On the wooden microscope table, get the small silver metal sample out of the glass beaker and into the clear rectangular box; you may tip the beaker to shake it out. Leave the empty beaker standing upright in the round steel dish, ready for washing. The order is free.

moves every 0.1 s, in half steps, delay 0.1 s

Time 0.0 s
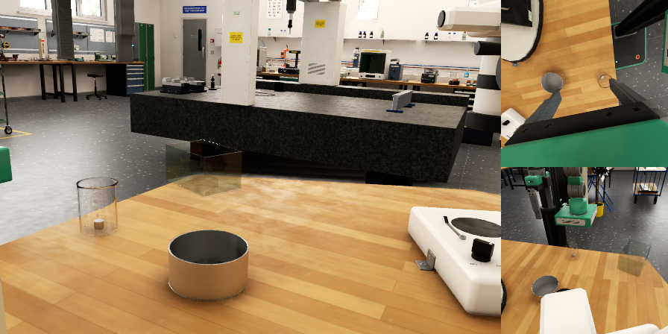C515 R439504413500600500412500548110e358446456

hold
R513510499497504497500
R534526499496512490500
R545536502494520484500
R541532503492526477500
R532528506493528474500
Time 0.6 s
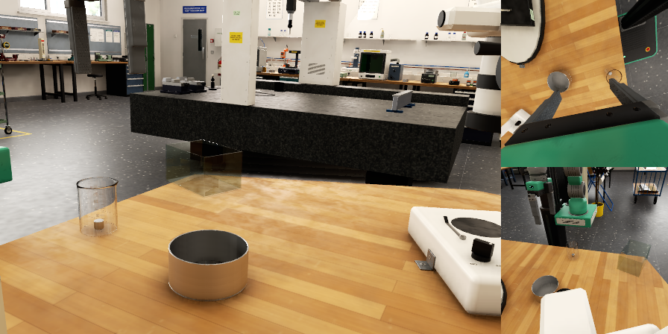C515 R446509413507600496418508556110e358446456

R527526505494528473500
R524528508494528473500
R516528512497530473500
R511528515498530472500
R507526513500528473500
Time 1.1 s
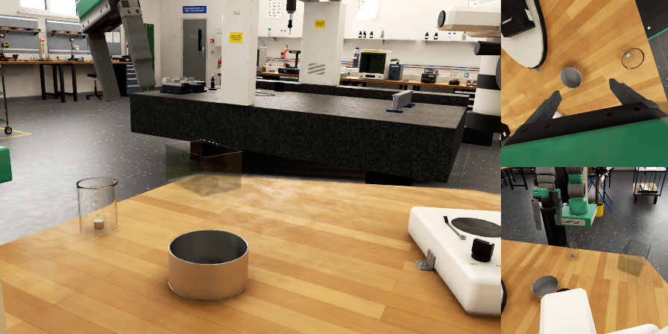C515 R452517415528595487439528574110e350443462

R502524514500528473500
R499522517503528473500
R495522518503528473500
R492522518503528473500
R489524518505528473500
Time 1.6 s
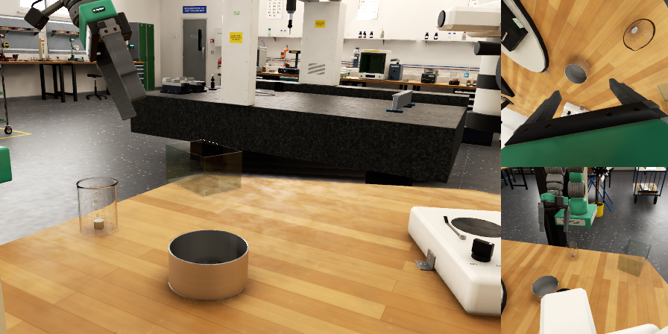C515 R452523419545587479468538587110e339440467

R486522521505526473500
R484522521505526473500
R479524522507526472500
R478524523507526472500
R476526522507524472500
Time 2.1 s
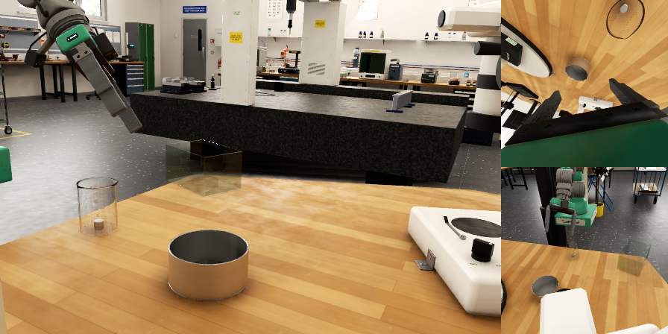C515 R448529424559575470499537593110e328440472

R475526526508524471500
R472526526508522471500
R469526526510522469500
R466528526510522469500
R465526527510520469500
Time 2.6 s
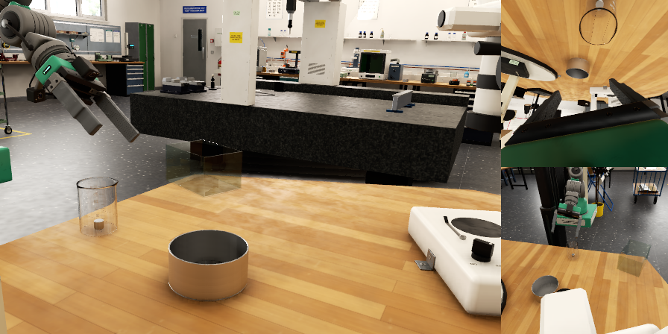C515 R441536430570560462528526592110e319442474

R462528527510520469500
R459530527511518468500
R458532528510518466500
R456534529510514469500
R456536532508508476500
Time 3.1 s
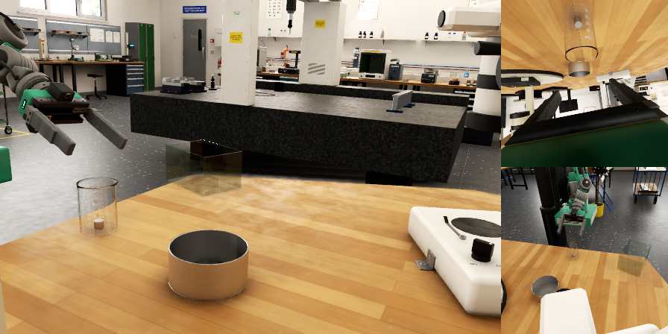C515 R429544438578542454549505587110e319446472

R465528524505504485500
R484514512
hold
hold
hold
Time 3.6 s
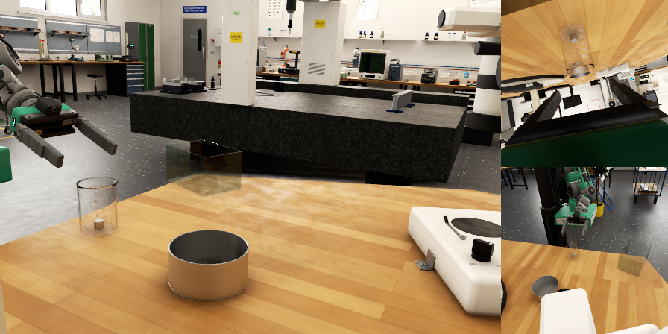C515 R425548441580537454550500587110e322449472

R510524493500500500495
R522550488500500500486
R528568483
R528568483500500500480
R522560485
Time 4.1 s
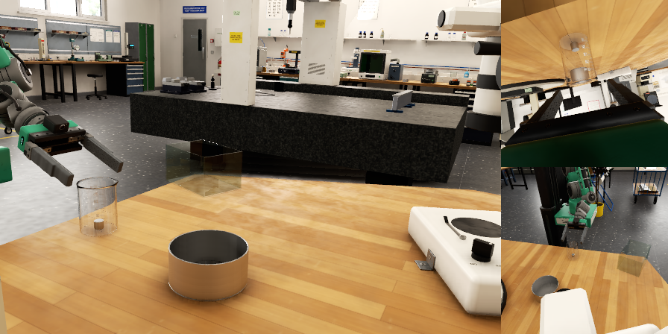C515 R429557439580537453550500586098e333453476

R517546489500500500471
R512526495
hold
hold
R500502500
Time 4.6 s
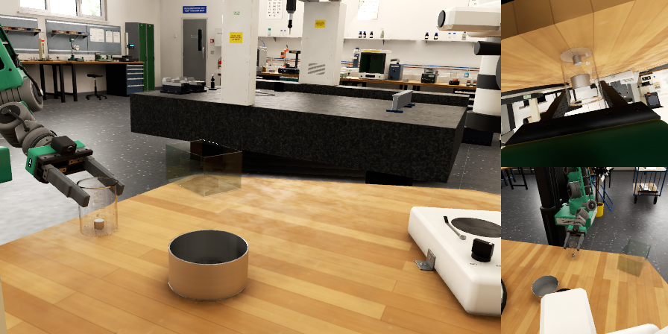C515 R433565437580537453550500586069e345459477

hold
R500502500500500500493
R500502500500500500504e471508492
Re469508490
hold
Re485502495
Re483504494
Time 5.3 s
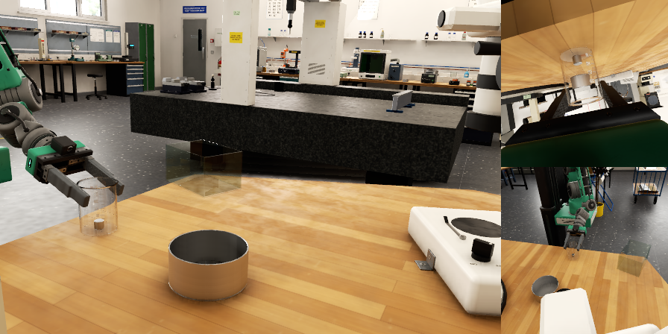C515 R433565437580537453550500586069e343460477

Re486502497
Re489500497
Re487502495
Re487502495
Re487502495
Re487502495
Re487502495
Re487502495
R503484503500498500492
R508454509500496500500
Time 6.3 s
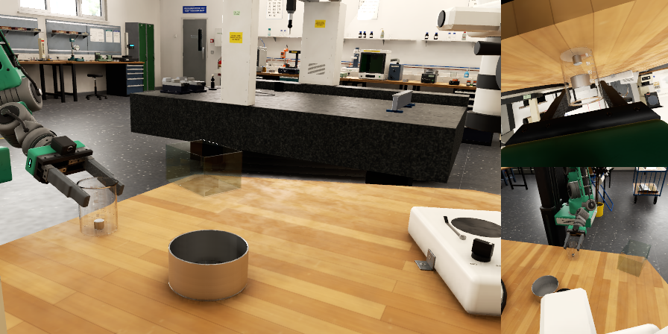C515 R433565437580537453550500586069e343460477

R518426522496490504500
R530414538486482508500
R540420553473472514500
R547432563460464518500
R552448571453458519500
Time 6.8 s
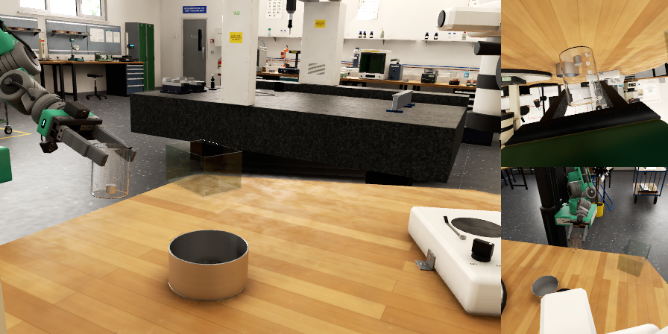C515 R439548446584538461536515592069e330450474

R558460577451456518500
R562472582451456518500
R564478588451456515500
R566486589451456512500
R568492592449456509500
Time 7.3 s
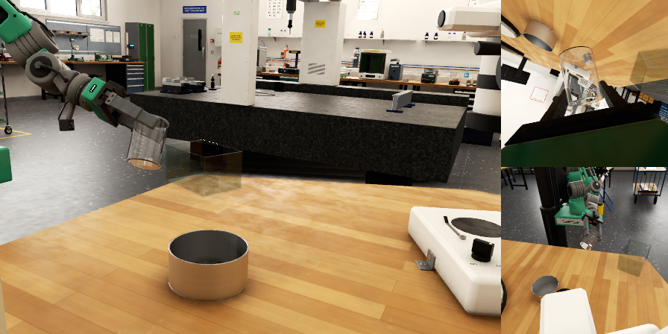C515 R454539466590538478496558582069e331446475

R568498592447456508500
R570502596447456508500
R567508593447458505500
R567512591446460503500
R562518585450464502500
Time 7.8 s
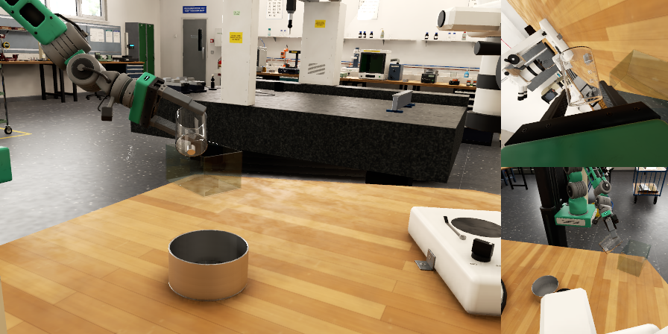C515 R472540490593538495468586540069e345448480

R554520576462470500500
R537516555475480499500
R519508526489490500500
hold
hold
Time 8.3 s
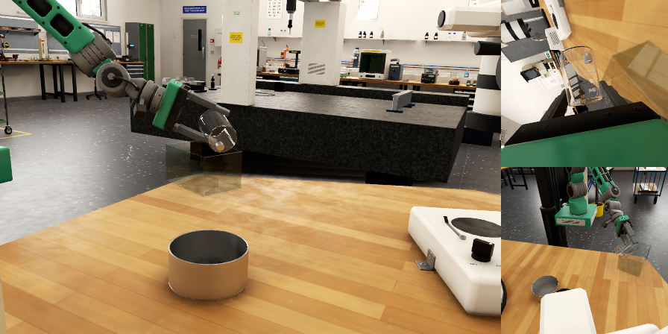C515 R482544504593538503462592511069e356453485

hold
R500504503486496499500
R497506506475490499500
R497508508466486499500
R495508510466486499500
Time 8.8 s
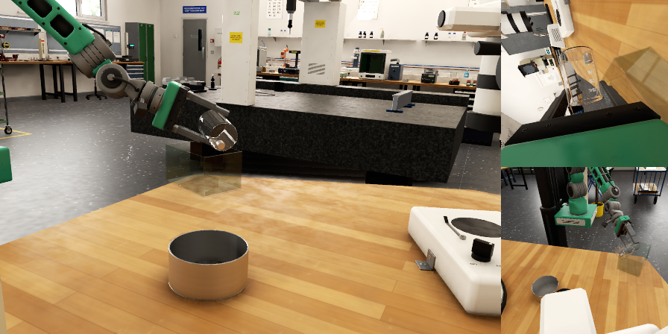C515 R482544505593538503462593499069e356453486

R497508511466486499500
R497510508466486499500
R498508507466486499500
R498508507467488500500
R498506507470490500500
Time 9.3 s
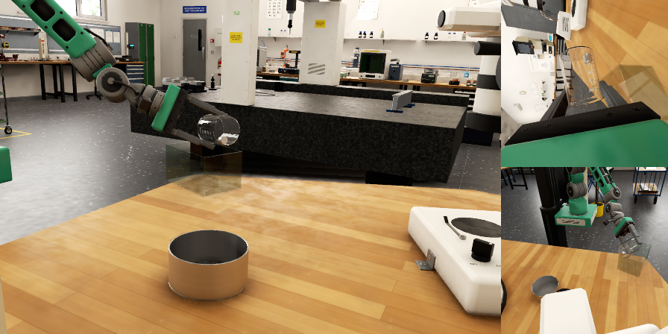C515 R481547507593537503466588466069e357454487

R498506507475490499500
R497504506479490498500
R498504504485494498500
R500502503492496500500
hold
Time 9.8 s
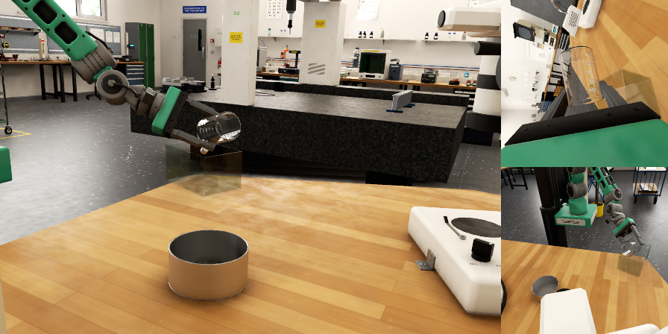C515 R481548509593537503470579447069e359455489

hold
hold
hold
hold
R501478469511510500500
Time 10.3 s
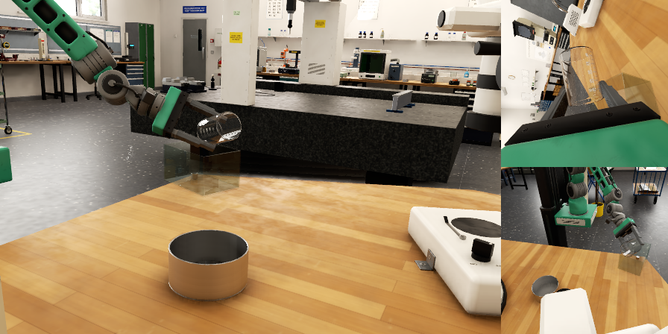C515 R481548508593538503470579447069e358454488

R504458436524520500500
R508450414540528499500
R507460407550532498500
R508466403555536498500
R506472397554536497500
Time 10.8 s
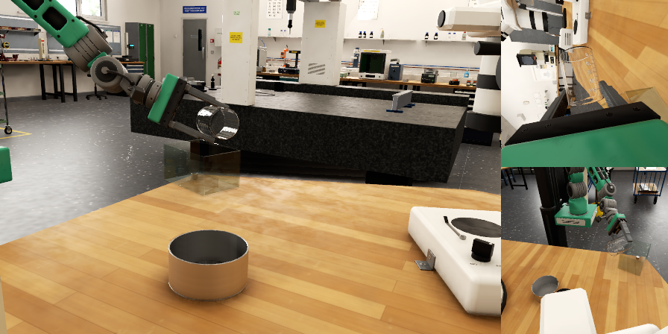C515 R482539491593537495463591481069e354450482

R506476391554538494500
R506482386554538494500
R508488384553538492500
R509490380551538491500
R509494380551538488500
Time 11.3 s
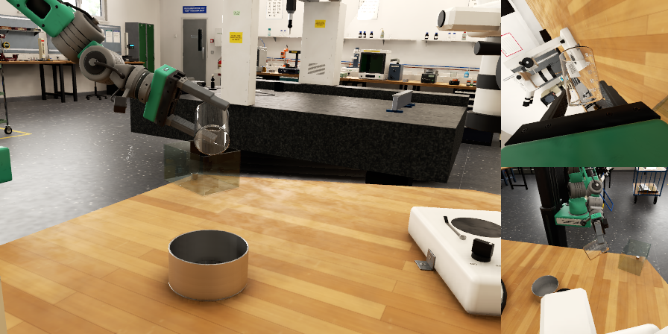C515 R484534462591538483471588538069e351448475

R508498384550538486500
R508500384552538485500
R508504384550536484500
R506508386552536482500
R507514390552536482500
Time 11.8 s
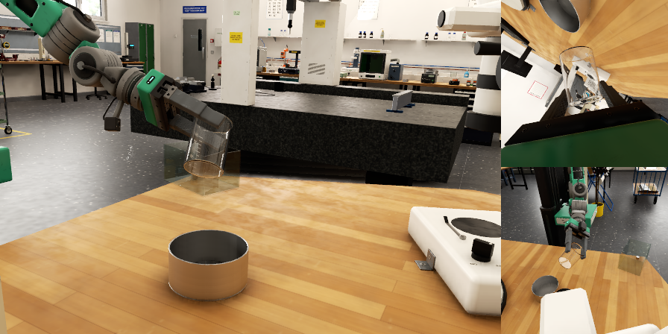C515 R486534431588537471500562579069e355450468

R507518396552534479500
R504522401552532479500
R504526407553532478500
R503528415550530478500
R504538425538524482500
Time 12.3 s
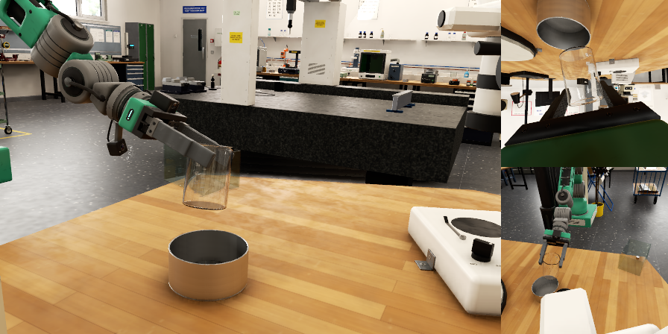C515 R488540406585538463533516593069e362455459

R503542435522516488500
R502530463
R499512487501502499500
hold
hold
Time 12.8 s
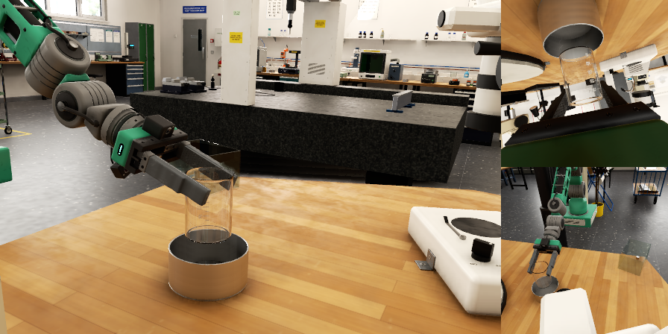C515 R489547395584537460543500590069e367461453

hold
R500520500
R499542499
R499562499
R500564500
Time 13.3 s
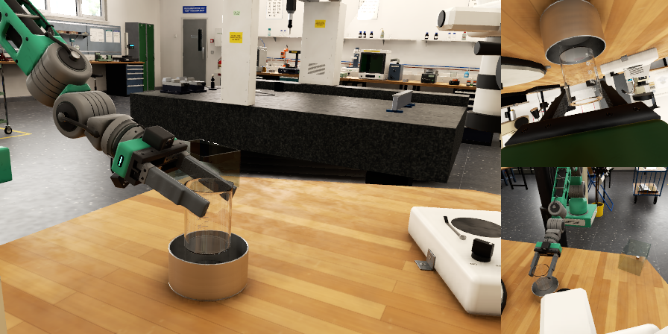C515 R488552394584537460543500590069e369463452

R500560500
R500548500
R499530501
R499518501
R500506500
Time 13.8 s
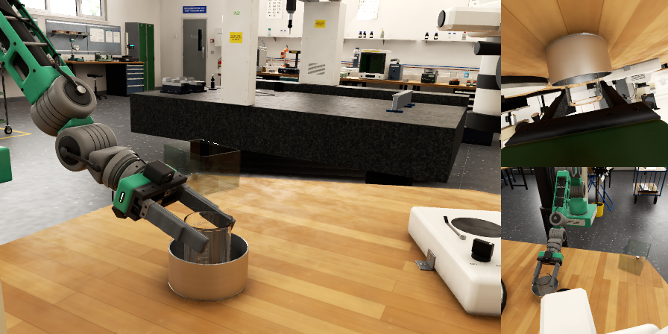C515 R488565395584537460543500590069e374471449

R500504500501500501500
hold
hold
R499504501500500500516
hold
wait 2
